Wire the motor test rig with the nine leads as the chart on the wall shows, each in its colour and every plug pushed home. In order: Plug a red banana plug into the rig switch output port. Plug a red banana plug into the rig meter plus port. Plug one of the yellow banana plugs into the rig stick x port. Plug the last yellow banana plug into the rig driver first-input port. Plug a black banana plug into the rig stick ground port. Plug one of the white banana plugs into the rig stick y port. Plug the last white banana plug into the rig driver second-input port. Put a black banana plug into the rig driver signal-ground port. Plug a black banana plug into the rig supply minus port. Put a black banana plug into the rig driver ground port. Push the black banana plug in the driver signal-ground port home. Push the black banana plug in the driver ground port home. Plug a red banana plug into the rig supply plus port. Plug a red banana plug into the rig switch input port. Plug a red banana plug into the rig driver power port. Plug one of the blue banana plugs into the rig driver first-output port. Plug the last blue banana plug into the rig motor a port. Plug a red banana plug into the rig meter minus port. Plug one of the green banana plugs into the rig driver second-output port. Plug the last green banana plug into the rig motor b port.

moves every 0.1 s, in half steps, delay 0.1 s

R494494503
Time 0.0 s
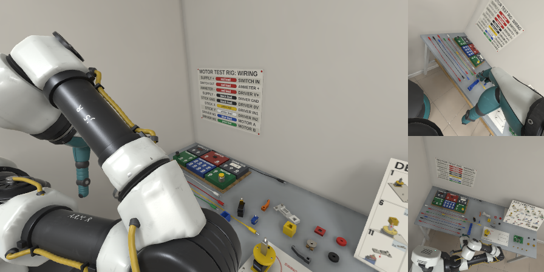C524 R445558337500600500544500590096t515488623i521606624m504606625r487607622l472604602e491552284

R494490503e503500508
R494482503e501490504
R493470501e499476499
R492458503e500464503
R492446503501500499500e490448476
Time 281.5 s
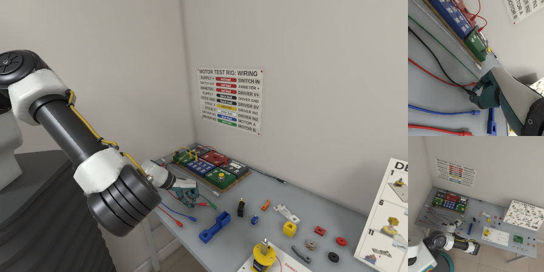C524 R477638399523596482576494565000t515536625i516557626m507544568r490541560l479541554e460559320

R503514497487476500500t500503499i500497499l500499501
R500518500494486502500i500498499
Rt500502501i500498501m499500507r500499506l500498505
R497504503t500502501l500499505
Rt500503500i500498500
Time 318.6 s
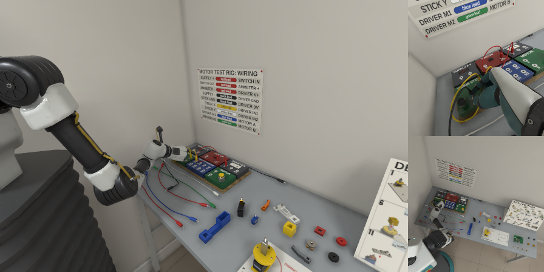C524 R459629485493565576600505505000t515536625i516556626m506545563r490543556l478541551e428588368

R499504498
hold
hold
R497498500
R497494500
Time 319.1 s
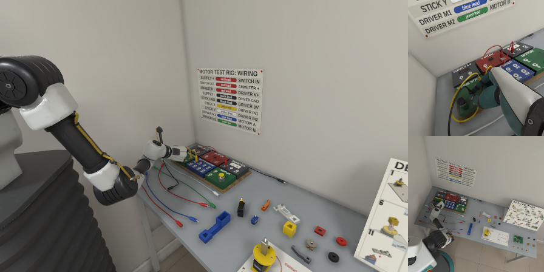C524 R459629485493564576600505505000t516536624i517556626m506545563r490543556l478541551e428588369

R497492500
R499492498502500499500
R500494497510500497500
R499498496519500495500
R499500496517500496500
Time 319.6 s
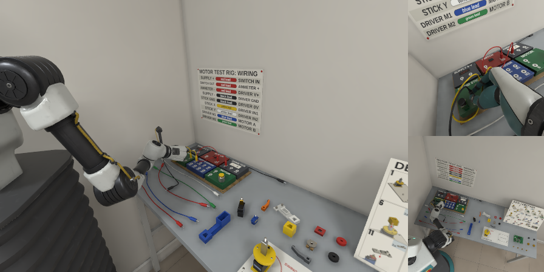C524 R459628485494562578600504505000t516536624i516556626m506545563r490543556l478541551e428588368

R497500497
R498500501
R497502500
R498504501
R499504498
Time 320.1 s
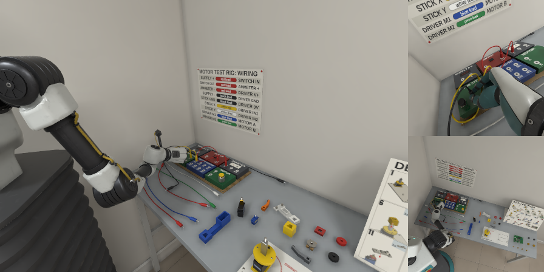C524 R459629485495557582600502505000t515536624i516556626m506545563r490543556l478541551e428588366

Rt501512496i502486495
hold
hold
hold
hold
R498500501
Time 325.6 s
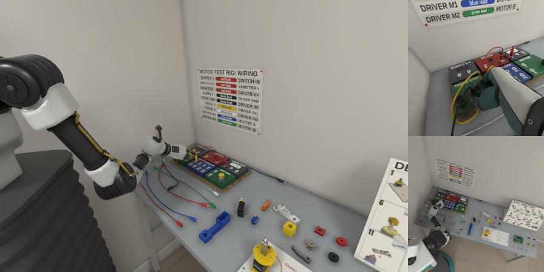C524 R459631486497575566600500504002t515533624i516557626m507544574r490540566l479539560e425588374

R499498498499498498500t503524491i505476489l501501497
R499502498t503524491i505476489m500500497r500500497
R499506498t503524490m500500497r500500497l501500498
R499510498m500500497r500500497l500500498
R497516497t503527489i505473487m500500497r500500497l500500498
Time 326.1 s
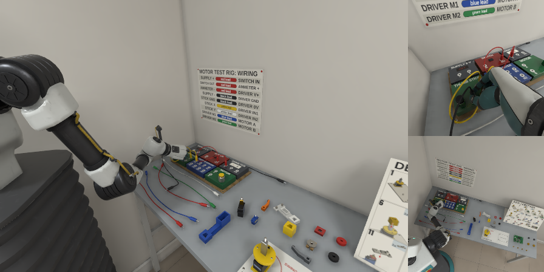C524 R459631486497575566600500505000t515535624i516555625m507544570r490540562l479540556e425588374

R497520497t503529487i506471485m500500497r500500497l500500498
R497522497t502530486i506470484m500500497l500501498
R499524498t502530486m500500497r500501498l500501498
R499526498m500500497l500501498
hold
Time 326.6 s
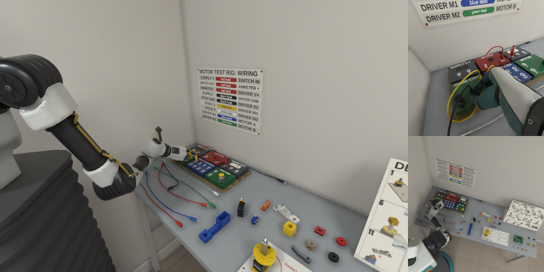C524 R459632485497575566600499505000t517536624i516555626m507544566r490540558l479540553e425588374

R497518500i506470484m500501498r499501499l500501499
hold
hold
R497506500t501525489i505474487m500500501
R499496498t499506497i501495497m500500503r500500503l501499503
R499494498t498482500i499520500m500497507r500499504l501498507
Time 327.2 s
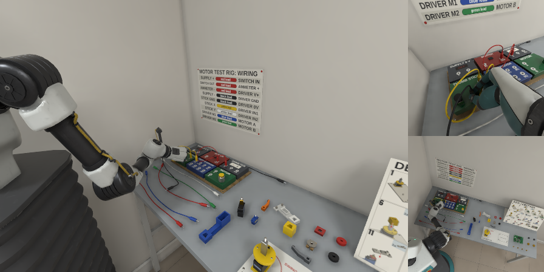C524 R459633485497575566600499505000t517536624i516555625m507545563r490541557l478542551e425588374

R497492497t498474500i499528500m500499509r500499508l500498505
R497476484502500496500t498472500i499530500
R499458467504496489500t499486500i499516499m499501505r500500504l500500502
R510452448496490483500i500507499
R519456441487484477500t500501501
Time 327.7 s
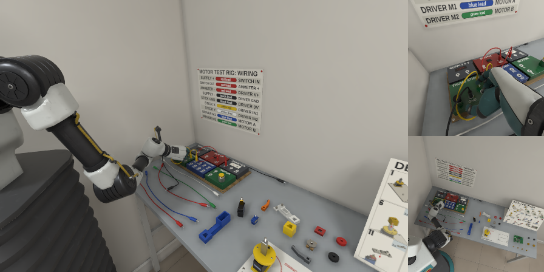C524 R459629483498575566600497506041t515509624i515585625m506544573r490540565l478539557e426589370

R526468440478482476500t500501500i500501500l501500501
R529480443476480476500i500498500
R530488445473480476500i500497501
R530492445473480476500
R530496448472482479500
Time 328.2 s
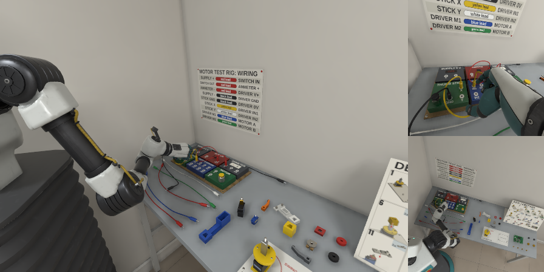C524 R466623468505585553595480523040t515510624i515585625m506544575r490540566l479539559e437586356

R531500449472482479500
R531500449471482480500
R531500449470482478500
R530500451471482480500
R530502451471482480500
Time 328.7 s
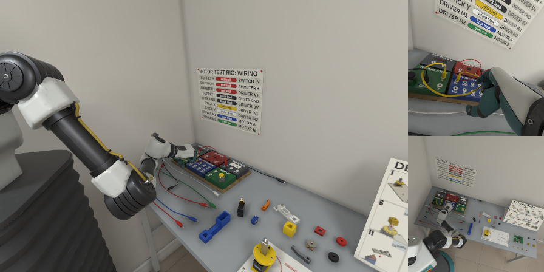C524 R474624454514593533586472543040t515510624i516584626m506544575r490540566l479539559e448579347

R531502449469482481500i499500499
R531502449469482481500
R531502447469484481500i496499499
R532502444471486480500
R534502440469486481500i493496500
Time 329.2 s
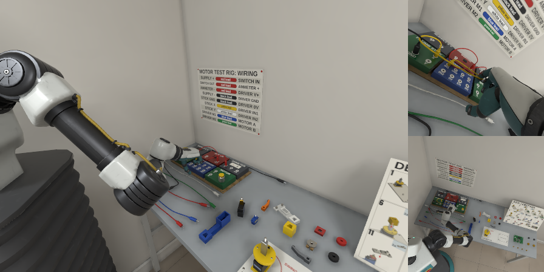C524 R482625442526596510570474566041t515510624i520587625m506544575r490540566l479539559e460569341

R536502436469488481500i492494500
R532502441471486483500i496496500
R529504451471484483500i501500500
R528506455469484484500i502501500
R526506456469484484500
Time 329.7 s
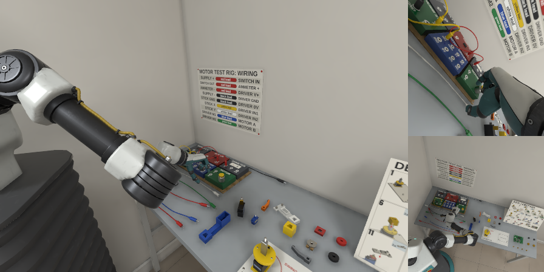C524 R491626427541591490557483581039t515509624i514583625m506544575r490540566l479539559e469558336

R528510452467484485500
R531514449469484487500
R528524455477490493500
R519530467486496498500
R511522481
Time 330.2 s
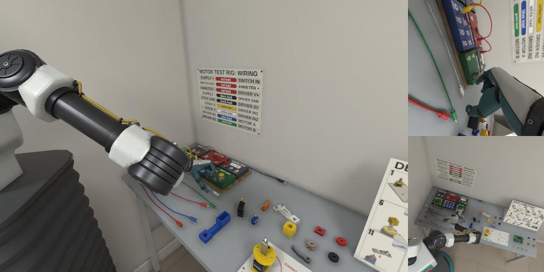C524 R498630416551582476546498589039t515510624i515584625m506544575r490540566l479539559e472552335

hold
hold
R497498503
hold
hold
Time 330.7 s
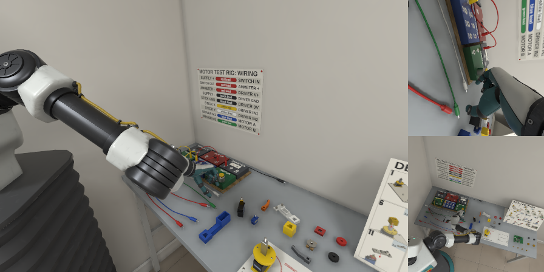C524 R499633413551582474546500589039t515510624i515584625m506544575r490540566l479539559e471553334

hold
hold
hold
R497496503
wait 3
R497516505
R495534507
R494540505
R495530504
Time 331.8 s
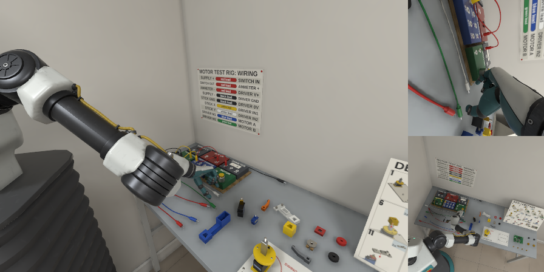C524 R499636414551582473546500589039t515510624i515584625m506544575r490540566l479539559e467558333

R497520503
R496514501498500501500
R489502493491500505500
R482496484482500509500
R477492480478500510500t502500501
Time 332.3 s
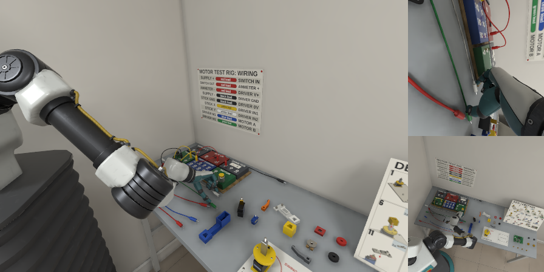C524 R498641414550582472546502589039t514510624i515584625m506544575r490540566l479539559e462564334

R475490482478500510500
R483492488485500507500
hold
hold
hold
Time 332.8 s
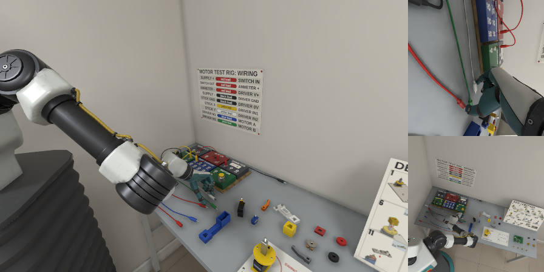C524 R494640409544580461545518587039t515510625i515584625m506544575r490540566l479539559e465562334

hold
hold
R497496503
hold
hold
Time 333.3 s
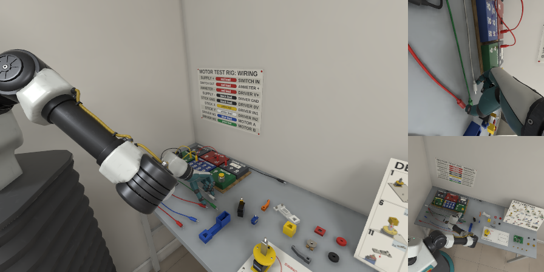C524 R494640410544581461545518587039t515510625i515584625m506544575r490540566l479539559e465562334

R498494501t499499499i500498500
R500478503502504496500t499510499i500487500
R501460504502508493500
R502454509505516491500t500511500i500489500
R503462507508526491500t500504500i500495500
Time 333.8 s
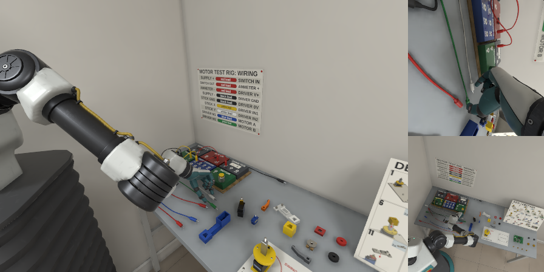C524 R494637410545580461548516586028t515517624i515574625m506544575r490540566l479539559e467560335

R503470507511532491500
R503474507512532493500t500502500
R506476513515532493500t500499500
R511478517515530493500t501507499i501492498m500500499r500500499
R512496518510522497500t500503500i500499500m501500500r500500501
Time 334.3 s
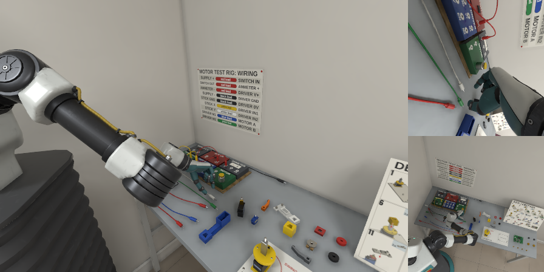C524 R495630412540581458568505573021t515521624i515570625m506544574r490540566l479539559e467561338

R510516515507514502500t501511498i501490498m500500499r500500499
Rt500498501i500503501m500500501r500500501
R500508503t500498501
Ri499506501
hold
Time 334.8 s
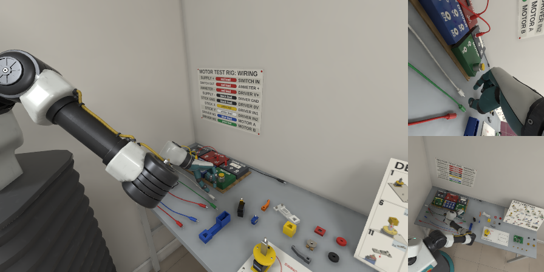C524 R497631414535584458576501565015t515526624i516567625m506544574r490540566l479539559e464565341

Rt500499500
hold
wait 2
R497516503488502489500t500506500i500496500
R497536505477504478500
R489550506470506473500i500495500
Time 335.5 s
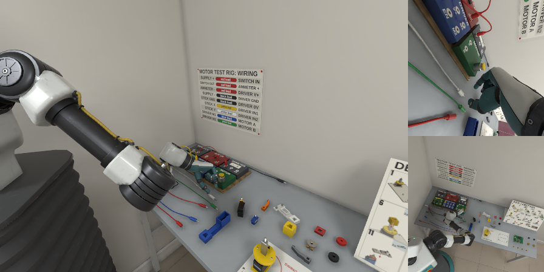C524 R498635414540578452577500564012t515528624i515567625m506544575r490540567l479539559e456573344

R488544507471504474500t500505500i500495500
R491536505480502485500t500504500i500495500
R495526504t500504500i500495500
R500516500499498498500t500505500i501495500
R499512498i501495500
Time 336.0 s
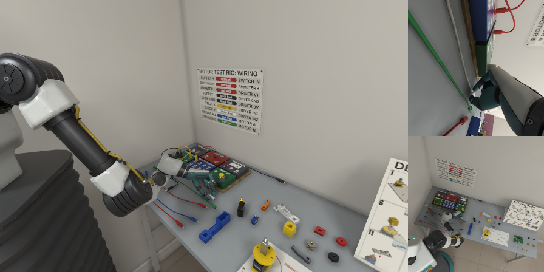C524 R497642415547566441578500563003t515534624i516560626m506544575r490540567l479539559e443583353

R497508497500500500500t500505500i500495500
Rt501504499i501497499m500500499r500500499
R497504497t501508497i501493497m500500497r500500497l500500498
R497500497i502491497
Rt502509497i502489497m500500497r500500497l501500497
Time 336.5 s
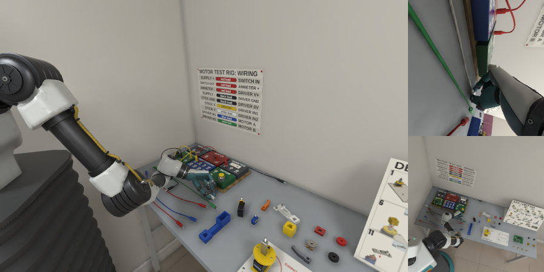C524 R497642415548565441578499563000t515537624i516559626m506544573r490540565l479540558e443583353

Rt501508498m500500497r500500497
Rm500500497r500500497l501500498
Rm500500497r500500497l500500498
hold
R497486500500500497500m500500497r500500497l500500498
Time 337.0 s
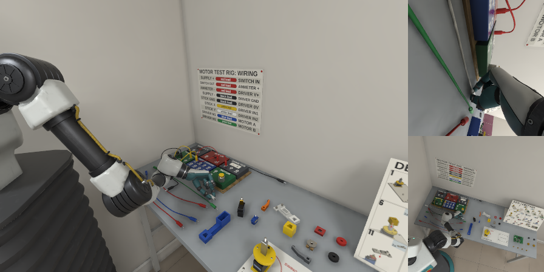C524 R497642415548565441578500563000t515537624i516558626m506544569r490540561l479540555e443583353

R497460500501500494500
R497426500502500486500t501507498i501492497m500500497r500501498l500501498
R493400498504498479500t501505499i501495498
R487386497506496472500t501506498i501494498m500500499r500502500l500501500
R480382498509496470500t501507498i501493498
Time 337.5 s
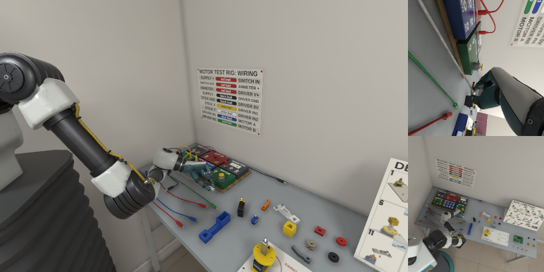C524 R497628415555561443577490564000t515536625i516558626m506544565r490541558l479541552e446581349

R476382499511496468500t501508497i501492497
R470382498512494470500t501509497i501491497m500500499r499501499
R465384498511494473500r499501498l500501499
R460384499513494474500i501491497m500501498
R459386497514494473500
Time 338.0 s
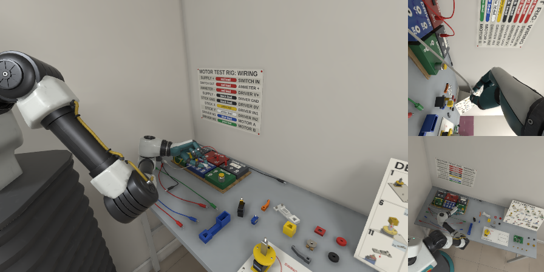C524 R491600414571551452568467565000t515536624i516557625m506544564r490543557l478541552e450577343

R459386497516494475500
R459384497517494476500
R459386497517494476500
R460386499517492476500
R460386499517492476500
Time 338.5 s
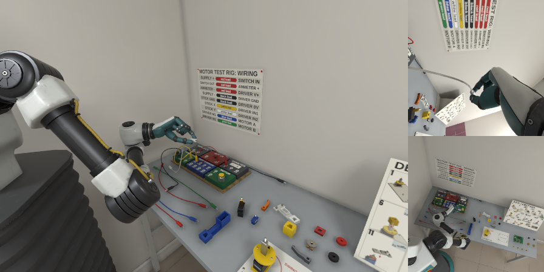C524 R482572413583542463556445562000t515536624i516557625m506545563r490543557l478542552e452576342

R463386499517492476500
R465386498517492476500
R470384498518492478500
R476384502519494479500
R481418502523496487500t501508498i501492498l500500499
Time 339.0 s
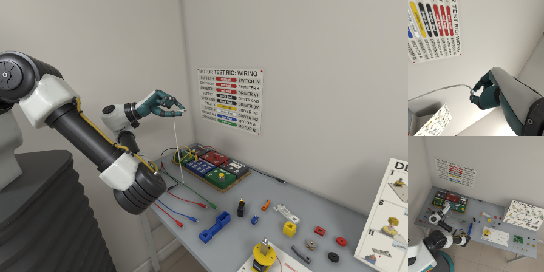C524 R475544413592530475540427556000t515536624i516557625m506545563r490543557l478542552e455575347

R488480504524498501500
R491538508525496516500l501500500
R489564512524496524500t501505498i501495498m500499502r500500501l501499501
R485568517525494528500m500499503r500499502l501499502
R482566525525494531500m500499504r500499503l501499503
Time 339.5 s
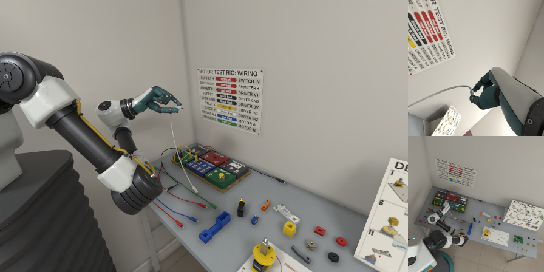C524 R472546415590541484544420541001t515535624i516557626m506545564r490542557l478541552e451578349

R478558530525492531500t501506499
R474554534525492531500
R475542530522492524500
R485522517513496513500
R494506505504498505500
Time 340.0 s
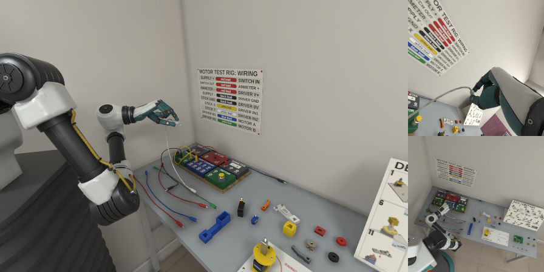C524 R467560422578563500560425529000t515535625i516557625m506544567r490542560l479541554e435586349

hold
hold
hold
R485514517509496511500
R474534534519494523500
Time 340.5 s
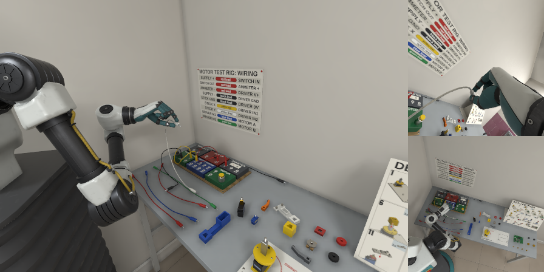C524 R467561422577564501561426529000t515535625i516557625m506544567r490542560l479541554e435586349

R467548545525492531500
R466550548528492531500
R470552549527494530500
R476554556527494530500
R483556565527494530500
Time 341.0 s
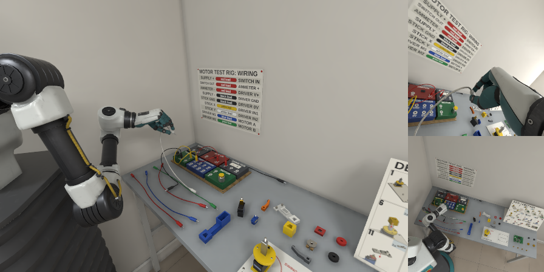C524 R460573434559578520576438518000t515535625i516557625m506544567r490542560l479541554e423590351

R489558573528496531500
R500558580529498530500
R509556585530500527500t502507498i501494498
R517554589530500527500t502508498i501493498m500500499r500500499l500500499
R521554586529500530500t502509497i501492497m500500498r500501498
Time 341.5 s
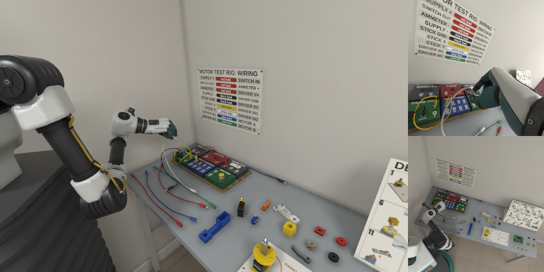C524 R459590456536583543590458505000t515536625i516557625m506544567r490542560l479541554e424590360

R521554583528500531500t502510497i501491497m500500497l500501498
R520556579528500531500r500501498
R518562570525502531500m500501498r500501498l500501498
R516572559524502532500
R513584541521502532500
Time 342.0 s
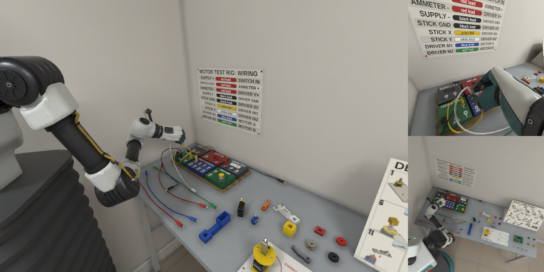C524 R464603474517579559598480498000t515536625i516557625m507545564r490543557l478542551e430588367

R509590524517502530500
R505582509509502524500
R500566500501500514500
R497536497
Rt500507498i501494498
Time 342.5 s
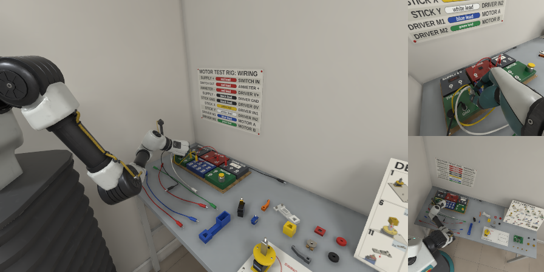C524 R465623479503575566600500495000t515536625i516557625m507545564r490543557l478542551e431587368

Rt500505499i501496499m500499501r500499501l501499502
Rm500499503r500499502
Rr500499503l501499503
Rm500500503
hold
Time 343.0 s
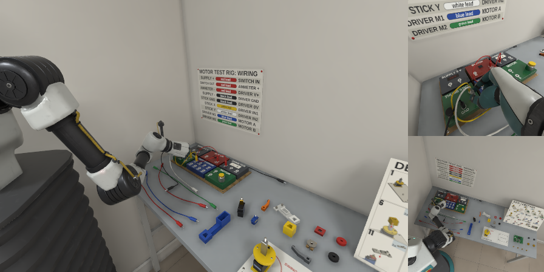C524 R465623479503575566600500496000t515536625i516558626m507544567r490542560l479540554e430588368

hold
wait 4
R499508496504500502500t501506498i501494498
R499518496505500503500
R499522496505500503500
R499516498
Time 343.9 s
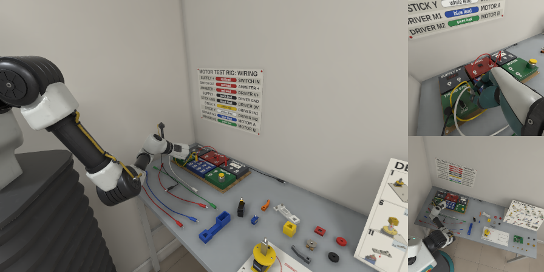C524 R465626478502574568600502496000t515536625i517558626m507544568r490542560l479540554e430588367

R497512500
R497508500
R498506501
R500504500
R499502498
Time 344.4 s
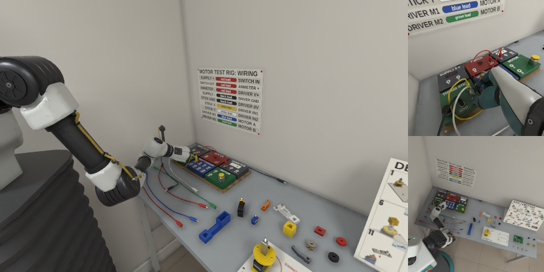C524 R465629478501573568600502496000t515536625i517558625m507544568r490542560l479540554e430588367

hold
hold
Rt500507498i500493498m500500499r500500499l500500499
Rt501509498i501491498m500500498
R498502501t501513496i502487496m500500497r500500498l500501498
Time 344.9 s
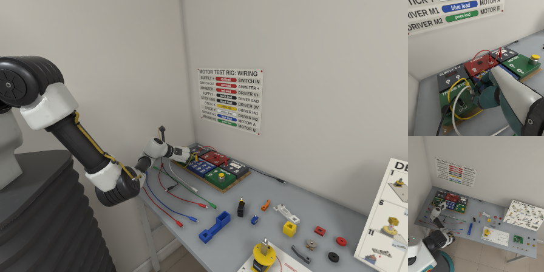C524 R465629478501573568600502496000t515536625i516557625m507544567r490542559l479540554e430588367

R498508501t501516494i503484494r500501498
R497512500t502519493i503482493m500501498r500501498l500501498
R497514500m500501498r500501498
R497516500
R497514500
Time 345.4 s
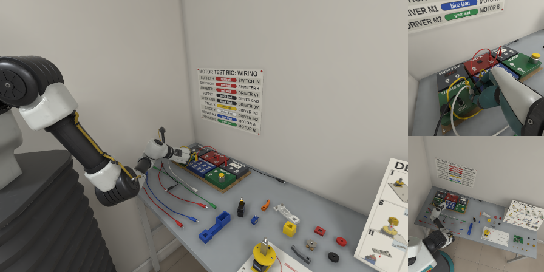C524 R465631478502573568600502496000t516537624i518557626m507545563r490543557l478542551e429588367

R499516498
R499518498
R498518501
hold
hold
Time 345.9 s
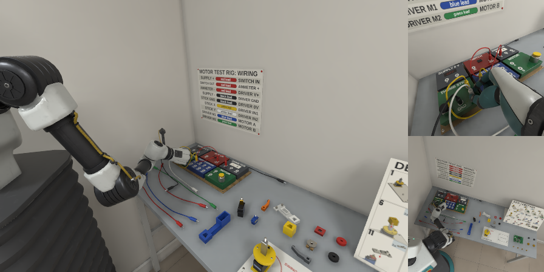C524 R465632478502572569600502496000t517537624i519556626m507545563r490543556l478542551e429588367

hold
R497504500t500515494i501484493
R499496498t499505498i500494497m500499505r500498504l501498502
R499496498t498494500i498505499m500500507r500496505l500499504
R498494501497500500500t498490500i497510500m500499509r500498505l500498505
R498492504496500498500t499490500i498511500m500499507r500500503
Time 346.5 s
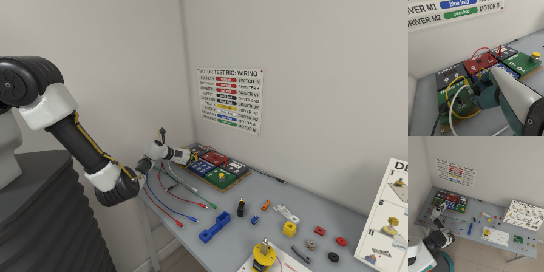C524 R465632478501573568600502496000t516536624i518557625m507544567r490541559l478540553e429588367

R498486510495500497500i497507500r500499503l500500502
R498490507495500497500t500498500i499502500r500500502l501500502
R498494504r500500502
Rr500500502l500500502
Rr500500502l500500502
